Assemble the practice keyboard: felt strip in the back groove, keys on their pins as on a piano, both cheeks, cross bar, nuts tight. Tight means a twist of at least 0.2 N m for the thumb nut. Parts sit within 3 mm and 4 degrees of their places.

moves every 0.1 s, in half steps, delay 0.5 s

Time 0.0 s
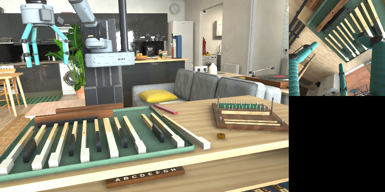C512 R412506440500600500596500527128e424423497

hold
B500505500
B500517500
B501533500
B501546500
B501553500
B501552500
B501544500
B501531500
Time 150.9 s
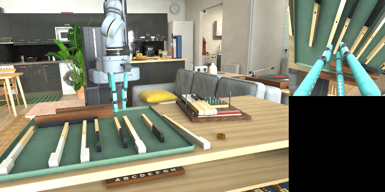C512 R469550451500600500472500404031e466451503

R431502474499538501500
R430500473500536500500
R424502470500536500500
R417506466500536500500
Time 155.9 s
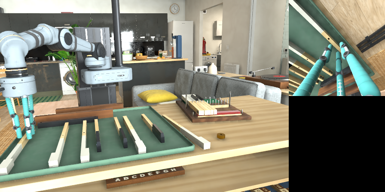C512 R397563423500600500403500475031e412482480

hold
hold
hold
R500500500500500500490
hold
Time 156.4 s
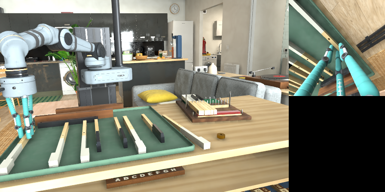C512 R397563423500600500403500475021e412482480

hold
hold
hold
R500494500
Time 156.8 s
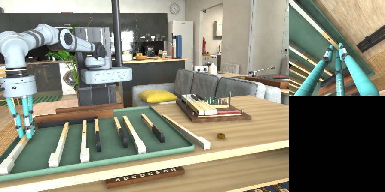C512 R397563423500600500403500475020e412482480

R499488501
R499482501
R500478503
R504472501
R510470501
R514470502
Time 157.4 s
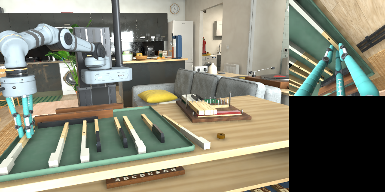C512 R397562423500600500403500475020e412481480

R516472504
R512480505
R507486504
R503492503
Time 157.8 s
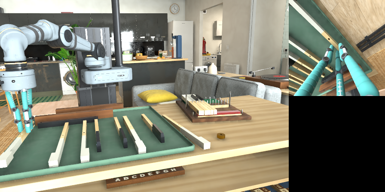C512 R397556423500600500403500475020e413478480

hold
hold
hold
hold
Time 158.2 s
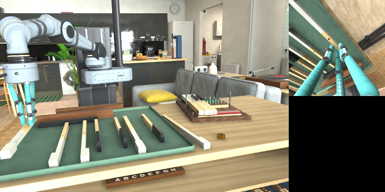C512 R400552424500600500403500475020e415475481

hold
hold
R499500499
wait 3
B500501500
B501509500
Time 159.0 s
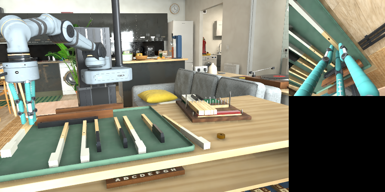C512 R400551424500600500403500475020e415475481

B504524500
B507539501
B509548501
B509549501
B508543500
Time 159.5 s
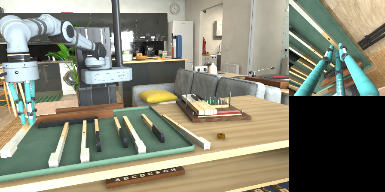C512 R400551424500600500403500475020e415475481

B506532500
R496500499 B502516500
hold
hold
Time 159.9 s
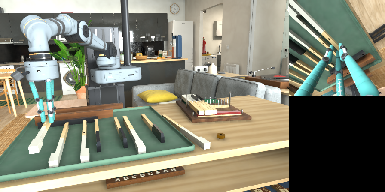C512 R418551428500600500403500475020e430475485

hold
hold
hold
hold
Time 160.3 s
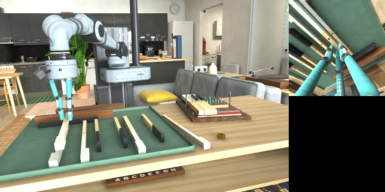C512 R430551432500600500403500475020e444475489

hold
hold
hold
R520498508500492500500
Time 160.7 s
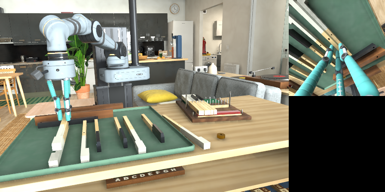C512 R429551431500600500403500475020e443475488

R542496517500484500500
R563488526500474500500
R573484533501468501500
R574484538501464501500
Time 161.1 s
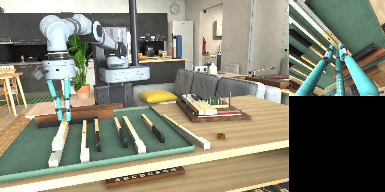C512 R429551431500600500403500475020e443475489

R572484540501462501500
R572484540500464500500
R574486538500464500500
R572488537503464500500
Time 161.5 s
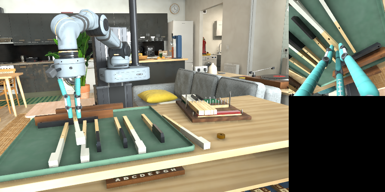C512 R441549436501600500409500458020e454465493

R569490534503462500500
R558492529500462500500
R550494525500464500500
R549496524501464499500
